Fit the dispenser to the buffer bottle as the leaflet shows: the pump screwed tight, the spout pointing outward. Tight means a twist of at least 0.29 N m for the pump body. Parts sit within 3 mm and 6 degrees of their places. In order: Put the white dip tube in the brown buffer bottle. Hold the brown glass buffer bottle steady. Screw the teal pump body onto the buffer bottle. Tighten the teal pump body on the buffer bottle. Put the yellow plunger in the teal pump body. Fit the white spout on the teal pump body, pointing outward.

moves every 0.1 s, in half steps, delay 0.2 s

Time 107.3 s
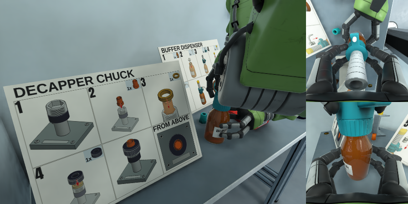C527 R556586375403520485485501599061t518461647i518538646m482538646r482461645e604522328 L555561374500600499548499412041t518528647i518471647m482472646r482528646e534518304

Lt500499500i500502500m500501500r500499500
Lt500488497i500517496m500515496r500485496
Lt500479493i500530489m500528489r500473489
Lt500482494i500526490m500525490r500475490
Li500526490m500524490r500475490
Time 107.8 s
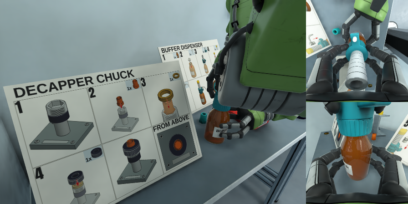C527 R556586375403520485485501599061t518461647i518538646m482538646r482461645e604522328 L554561374500600499548499412038t518527646i518473647m482476646r482524646e534518304

Lt500483494i500527490m500524490
Lt500482494m500525490r500474490
L500498498500506500500i500528489m500526490r500473489
L500500498500516500500t499481494i500529489
L500502498500522500500t499481493i500530488m500527489r500472488
L498504496500524500500m500528489r500471488
L498504496500524500500t500478492i500533486m500530487r500469486
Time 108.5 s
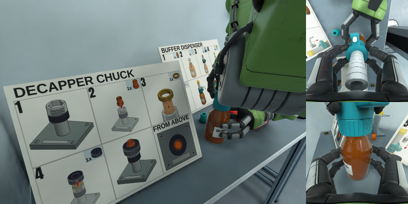C527 R556586376403520486486501599061t518461647i518538646m482538646r482461645e604522328 L554561375500600499541499409036t519526646i518474646m482477646r482523646e534518304

L498504496500524500500t500477491i500535485m500533485r500467485
L500504496500524500500
L500502496500524500500m500532485
L500502496500524500500
L500504496500526500500
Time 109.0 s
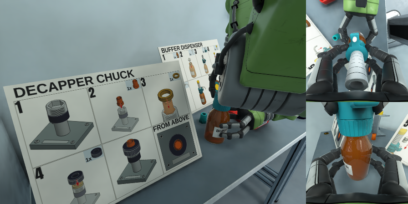C527 R556586376403520486486501599061t518461647i518538646m482538646r482461645e604522328 L554561375500600499521499402035t519525646i518474646m482477646r482523646e534518304

L500504496500526500500
L500502496500524500500
L500502496498524500500
L500502496498524500500
L500502496500524500500
